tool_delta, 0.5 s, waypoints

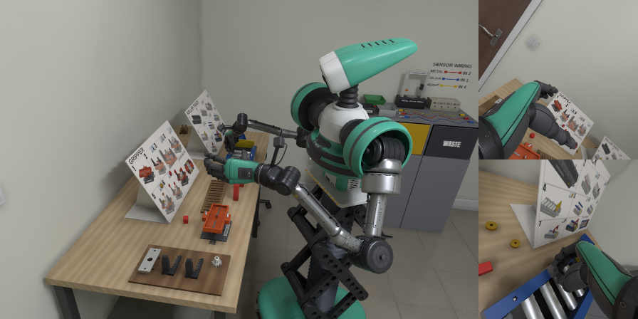R -25 762 1546, 0 100 0, -39 0 92, 6, tips 3 39 121, 24 62 125, 5 58 124, -10 42 56, -22 41 51. L -26 459 897, -36 10 93, 93 3 36, 96, tips 15 12 123, 21 -106 124, 4 -106 125, -13 -107 122, -28 -104 102. Base. Camera 1686, 1 47 88, 100 -3 0

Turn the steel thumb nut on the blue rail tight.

R504499500500500499524t507484503i500509500m501514501r500499506l501498507 L499498500500500500500 B500500501
